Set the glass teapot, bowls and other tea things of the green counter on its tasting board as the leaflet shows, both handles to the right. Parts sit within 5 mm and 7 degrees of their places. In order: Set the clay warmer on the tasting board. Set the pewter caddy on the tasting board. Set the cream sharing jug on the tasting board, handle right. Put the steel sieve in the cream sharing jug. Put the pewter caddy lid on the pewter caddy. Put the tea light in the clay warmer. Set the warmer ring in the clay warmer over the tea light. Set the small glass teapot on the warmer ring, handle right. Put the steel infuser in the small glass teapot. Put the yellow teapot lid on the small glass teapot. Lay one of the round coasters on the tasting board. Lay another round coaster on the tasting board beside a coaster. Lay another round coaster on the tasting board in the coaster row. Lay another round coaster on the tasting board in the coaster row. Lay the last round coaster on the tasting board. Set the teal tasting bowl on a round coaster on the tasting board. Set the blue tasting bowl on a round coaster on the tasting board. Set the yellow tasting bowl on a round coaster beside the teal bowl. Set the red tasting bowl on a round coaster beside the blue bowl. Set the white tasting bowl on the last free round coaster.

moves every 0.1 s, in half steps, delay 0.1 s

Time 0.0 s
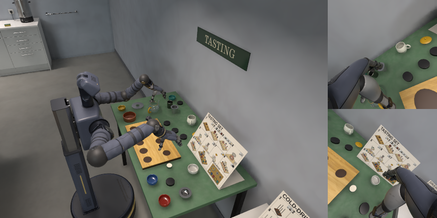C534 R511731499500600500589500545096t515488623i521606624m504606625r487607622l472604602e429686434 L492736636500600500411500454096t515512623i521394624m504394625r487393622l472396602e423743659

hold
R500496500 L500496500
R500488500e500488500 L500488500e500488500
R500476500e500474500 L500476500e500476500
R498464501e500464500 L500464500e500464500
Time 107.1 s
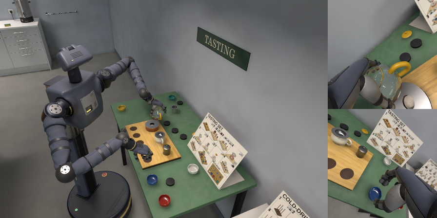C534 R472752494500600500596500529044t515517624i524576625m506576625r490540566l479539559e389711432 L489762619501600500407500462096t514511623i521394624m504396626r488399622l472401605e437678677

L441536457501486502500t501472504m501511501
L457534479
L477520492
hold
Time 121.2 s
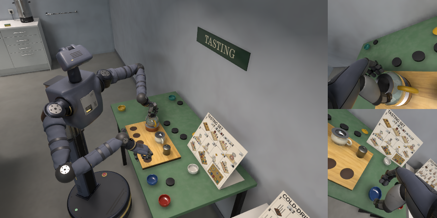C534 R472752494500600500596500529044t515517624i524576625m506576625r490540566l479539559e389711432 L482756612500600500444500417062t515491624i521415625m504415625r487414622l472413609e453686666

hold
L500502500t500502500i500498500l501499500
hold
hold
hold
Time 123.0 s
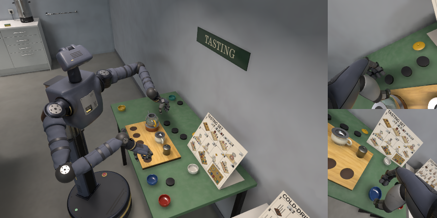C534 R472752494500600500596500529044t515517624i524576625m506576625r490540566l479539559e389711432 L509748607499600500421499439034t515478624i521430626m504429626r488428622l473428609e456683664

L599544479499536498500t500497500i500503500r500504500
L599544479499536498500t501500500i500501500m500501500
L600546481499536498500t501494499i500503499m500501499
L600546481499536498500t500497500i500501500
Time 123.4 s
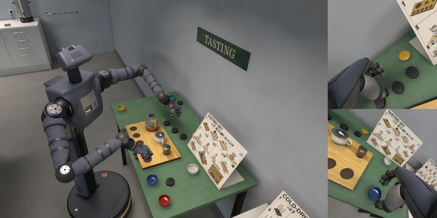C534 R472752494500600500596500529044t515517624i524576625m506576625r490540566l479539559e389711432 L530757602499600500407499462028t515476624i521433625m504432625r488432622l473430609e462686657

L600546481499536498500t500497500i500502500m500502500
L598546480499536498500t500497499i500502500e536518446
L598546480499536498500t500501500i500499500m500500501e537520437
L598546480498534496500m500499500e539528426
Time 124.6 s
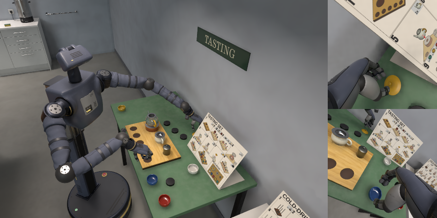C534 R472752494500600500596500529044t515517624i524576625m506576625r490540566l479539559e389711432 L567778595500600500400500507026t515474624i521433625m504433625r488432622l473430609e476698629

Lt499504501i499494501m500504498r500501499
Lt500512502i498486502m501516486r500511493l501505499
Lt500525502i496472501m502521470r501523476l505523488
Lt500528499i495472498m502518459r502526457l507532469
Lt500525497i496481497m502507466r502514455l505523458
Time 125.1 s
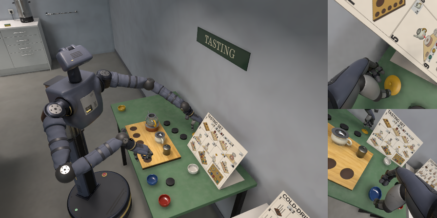C534 R472752494500600500596500529044t515517624i524576625m506576625r490540566l479539559e389711432 L567779595500600500400500507047t515493627i518410628m505453602r489452605l476447602e476698629

Lt500515497i498490497m500502484r500504474l501507465
Lm500501494r500500492
Lm500500497r500500498l500500496
Lt500495501i500505501r501499496l500500498
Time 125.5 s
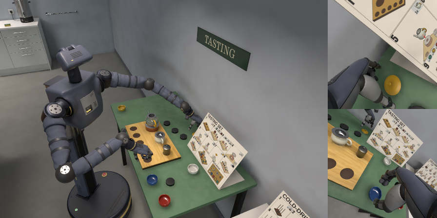C534 R472752494500600500596500529044t515517624i524576625m506576625r490540566l479539559e389711432 L567779595500600500400500507071t515512623i515395624m506457577r490461570l479461561e476698629

L500502500t500487501i500512501
L499506498t500485501i500513501
L499506498t500488500i500512500
L500506500t500488500i500512500
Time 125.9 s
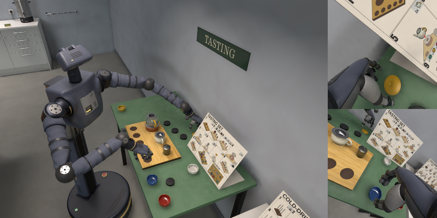C534 R472752494500600500596500529044t515517624i524576625m506576625r490540566l479539559e389711432 L567780595500600500400500507048t515496624i515410625m506456575r491460566l478461560e476699628

L501504502t500487500i500512500
L500506500t500487500i500512500
L501518502t500490500i500512500
L501530502t500491500i500511500
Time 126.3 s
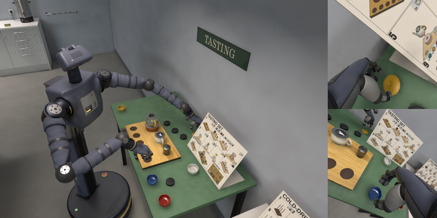C534 R472752494500600500596500529044t515517624i524576625m506576625r490540566l479539559e389711432 L567781595500600500400500507028t515483624i515424625m506456575r491460566l478461560e476700627

L500532500t500492500i500505500
L500528500t500497500i499504500
L500516500t500497500
Lt500497499i500506499m500500499l501500499
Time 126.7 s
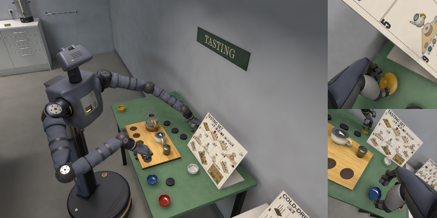C534 R472752493500600500596500529044t515517624i524576625m506576625r490540566l479539559e389711432 L567787595500600500400500507017t515475625i515432626m506457574r491460566l478461560e475704623

L500500500t500498500i500501500m499500500l501500500
Lt500496500i500504500m499500500
Li500504500m500500501
Lt500495500i501505500
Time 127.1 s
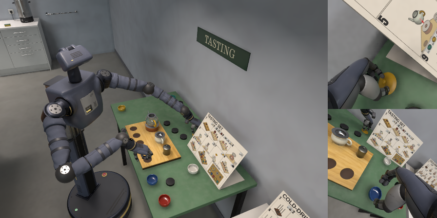C534 R472752494500600500596500529044t515517624i524576625m506576625r490540566l479539559e389711432 L567788595500600500400500507011t515472624i515435626m506457574r491460566l479461560e475704623

Lt500496500i501505500
Lt500496500i501505500
Lt500496500i500505500
Lt500495500i500505500
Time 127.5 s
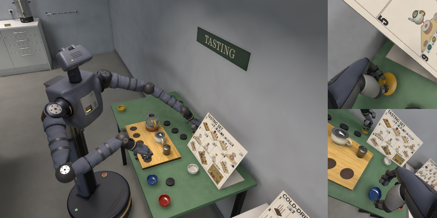C534 R472752494500600500596500529044t515517624i524576625m506576625r490540566l479539559e389711432 L567788595500600500400500507004t515467624i516441626m506457575r491460566l479461560e475704623

Lt500497499i500503499m500500499
Lt501492497i502508497m500500497r499500498l500499498
Lt501488496i502512495r500500497l500500497
Lt501487496i502512495m500500497r500500497
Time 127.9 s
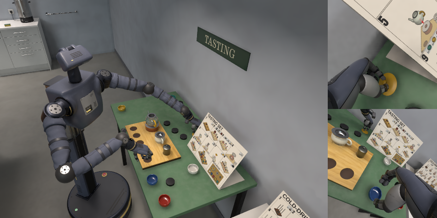C534 R472752494500600500596500529044t515517624i524576625m506576625r490540566l479539559e389711432 L567788595500600500400500507002t515466624i516443625m506457572r490460564l479461558e475704623

Lt501487496i502513495m500500497r500500497l501500497
Li502512496m500500497r500500497
Lm500500497r500500497l501499498
Lm500500497r500500497l500500498
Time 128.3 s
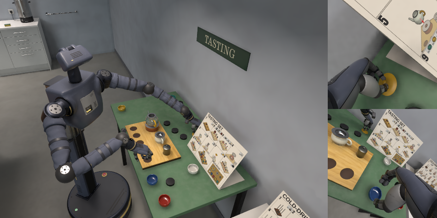C534 R472752494500600500596500529044t515517624i524576625m506576625r490540566l479539559e389711432 L567788595500600500400500507002t515466624i516443625m506456569r490460561l479461555e475704623

hold
L500498500t502487496m500500497r500499497l500500498
L500484500
L501470502m500500497l500499498
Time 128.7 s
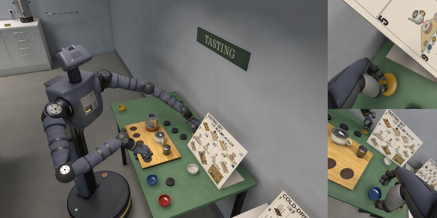C534 R472752493500600500596500529044t515517624i524576625m506576625r490540566l479539559e389711432 L567787595500600500400500507002t515466624i516443625m506456566r491459557l479460553e475703624

L501460502
L499458498m500499498r499499499l500499499
L500472500
L498490501
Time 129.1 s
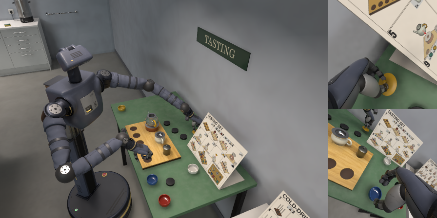C534 R472752494500600500596500529044t515517624i524576625m506576625r490540566l479539559e389711432 L567779595500600500400500507002t515466624i516443625m506455563r490459556l479459551e475699628

Lr500498499l500499500
hold
L499498498
L496484500
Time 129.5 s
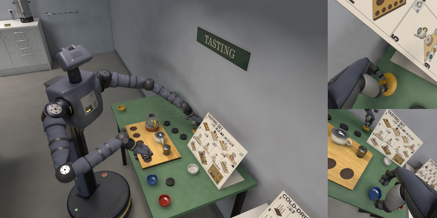C534 R472752494500600500596500529044t515517624i524576625m506576625r490540566l479539559e389711432 L567779595500600500400500507002t515466624i516443625m506455563r490457556l478458551e475699629

L490466502500502500500
L471454508500508500500
L446452511500516500500e478460574
L424454516500522500500
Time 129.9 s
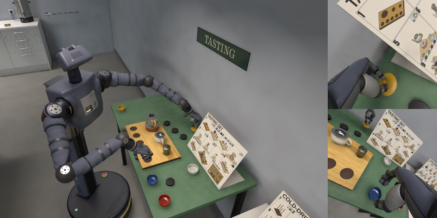C534 R472752493500600500596500529044t515517624i524576625m506576625r490540566l479539559e389711432 L561770596500600500401500513002t515466624i516443625m506455563r490457556l478458551e472693639

L408460518499526503500
L400462519499528503500
L398462520500528500500
L398462520500530500500
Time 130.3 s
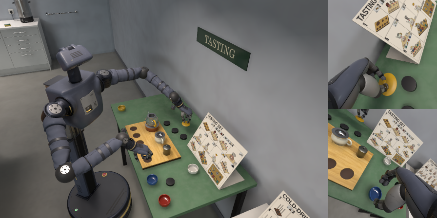C534 R472752494500600500596500529044t515517624i524576625m506576625r490540566l479539559e389711432 L540762601501600500405501532002t515466624i516443625m506455563r490457556l478458551e460686659

L397462518499530503500
L399462518499530503500
L400462519499530503500
L400462519499528503500
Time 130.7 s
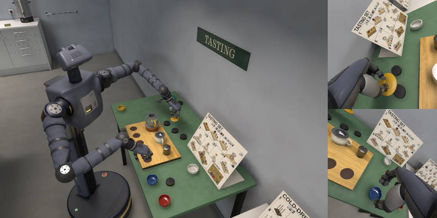C534 R472752494500600500596500529044t515517624i524576625m506576625r490540566l479539559e389711432 L516752605501600500416501554002t515466624i516443625m506455563r490457556l478458551e445680672

L400462519501528502500
L400462519501530502500
L400462519499530503500e415478535
L405466517499528503500e414484529
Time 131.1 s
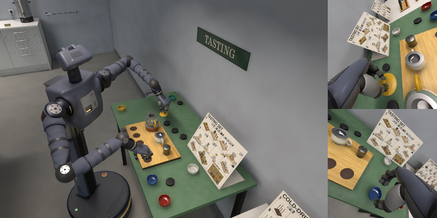C534 R472752494500600500596500529044t515517624i524576625m506576625r490540566l479539559e389711432 L495744610500600500429500570002t515466624i516443625m506455563r490457556l478458551e427674681

L412474517499526503500
L426498515499522503500
L442522511500516500500
L464538506501510502500
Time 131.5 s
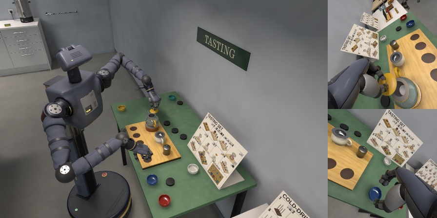C534 R471752494500600500596500529044t515517624i524576625m506576625r490540566l479539559e389711432 L481744612501600500439500579002t515466624i516443625m506455563r490457556l478458551e414670684

L483538505501506502500t502489497i501510497
L494524500t502493498i501506498
Lt502494498i501505498m500500501r500501501
L500500500m500500502r500501502l501501501
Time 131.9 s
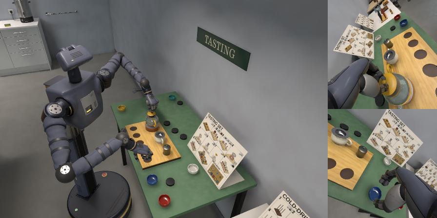C534 R472752494500600500596500529044t515517624i524576625m506576625r490540566l479539559e389711432 L479749613500600500441500581003t516466624i516442626m506455563r490457556l478458551e414670684

Lt501494499l501501502
Lr500500502
L499506503
L499512503
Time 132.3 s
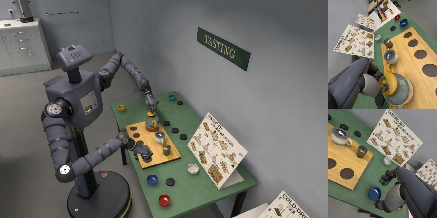C534 R472752494500600500596500529044t515517624i524576625m506576625r490540566l479539559e389711432 L479750613500600500441499581003t516466625i516442625m506455565r490458558l479459553e414670684

L499514503
L498514501
L500512500
L500510500
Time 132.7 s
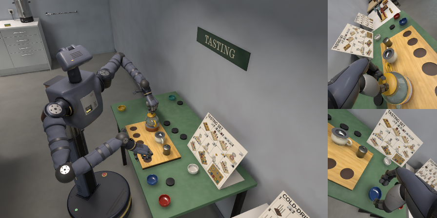C534 R472752494500600500596500529044t515517624i524576625m506576625r490540566l479539559e389711432 L479753613500600500441500581003t516466625i516442625m506455565r490458559l479459553e415670684

L502506499t500494498i501507498m500501501
Lt499493497i501509497r500500499
L504506500t500492498i502511497m500500499l500499499
L506506500t500490497i502512496m500499498r500499498
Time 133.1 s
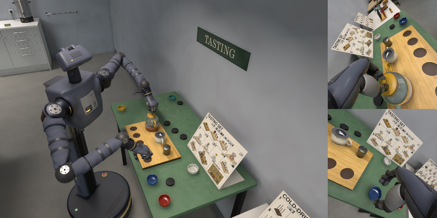C534 R471752493500600500596500529044t515517624i524576625m506576625r490540566l479539559e389711432 L479753613500600501441499580002t516465624i516442626m507456565r490458558l479459553e416670684

L504504500t500489497i502513496l500499498
Lt500490497i501510496m500500499
Lt500494498i500506498
Lm500500501r499501501l500501501
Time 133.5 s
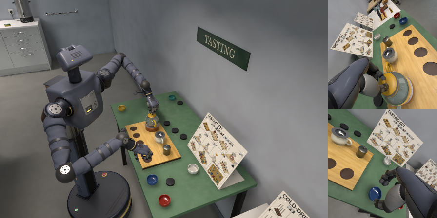C534 R472752494500600500596500529044t515517624i524576625m506576625r490540566l479539559e389711432 L480754613500600500441499581002t515466624i516443625m507455564r490457556l478458551e417670684

hold
Lm500500502l501501502
Lt500497499i500503499m500500501l501500500
Lt500500501i500501500m500500499r501499499l500499499
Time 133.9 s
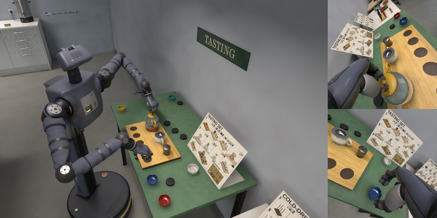C534 R472752494500600500596500529044t515517624i524576625m506576625r490540566l479539559e389711432 L480753613500600500441500581003t515466624i516442625m507455565r489458558l479459553e417670684

Lt500501500i500499500
Lt500502500i500497500
Lt500504499i499496499
Lt500507500i499492500m500500502r500501502l500500501
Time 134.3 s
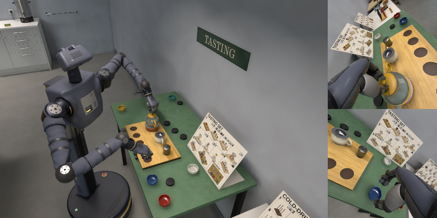C534 R472752494500600500596500529044t515517624i524576625m506576625r490540566l479539559e389711432 L480753613500600500441500581008t515470624i515439625m507455564r491457557l478458551e416670684

Lt500505500m500502504r499501502l501503503
Lm500501503r500503504l500502503
Lm500502505r500503504l501503504
Lm500502504r500503504l501500505
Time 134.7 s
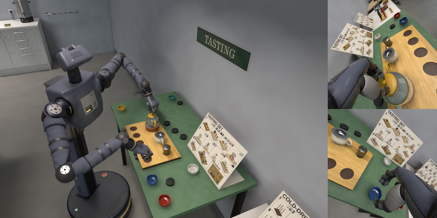C534 R472752494500600500596500529044t515517624i524576625m506576625r490540566l479539559e389711432 L480753613500600500441500581014t515474624i515433626m507457568r490460561l478461555e416670684

L500488500m500501504r500500502l501500504
L500466500r500500502
L507444506t500507500i500492500l500500501e476502504
L521430513500504500500t500516500i500484500m499499502r500500502l500500501
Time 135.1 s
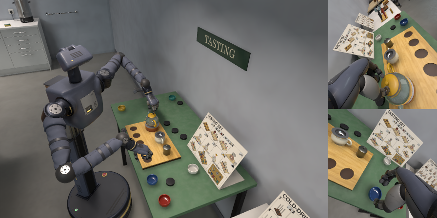C534 R472752494500600500596500529044t515517624i524576625m506576625r490540566l479539559e389711432 L480747614500600500441500580016t515475624i515431626m507458572r490461564l479461559e413670684

L540440525500508500500t500522500i500478500
L559468539498510501500t500517500m500499502r500499501
L567506542498512501500r500499501
L561546538500510500500
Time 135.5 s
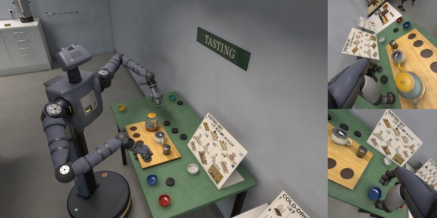C534 R472752494500600500596500529044t515517624i524576625m506576625r490540566l479539559e389711432 L491740621500600500447500585049t515497625i515410626m506457574r490460565l479461559e416672684

L547572530500508500500
L537586526502506499500
L533592523502506499500
L534594521502506499500
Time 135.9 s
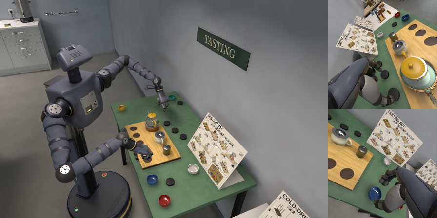C534 R472752494500600500596500529044t515517624i524576625m506576625r490540566l479539559e389711432 L501757626499600500451500587050t515498624i515409626m506457574r490460566l479461559e428675681

L535594522499506498500
L533592523499506498500
L527582519
L518564512502502499500
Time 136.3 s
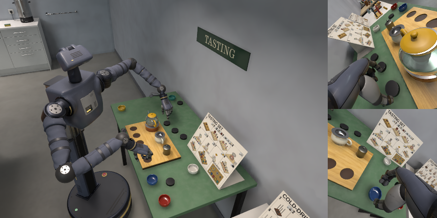C534 R472752494500600500596500529044t515517624i524576625m506576625r490540566l479539559e389711432 L508777631499600499455500589050t515498624i515409626m506457574r490460566l479461559e441680675

L509540507502502499500
L503516503
hold
hold
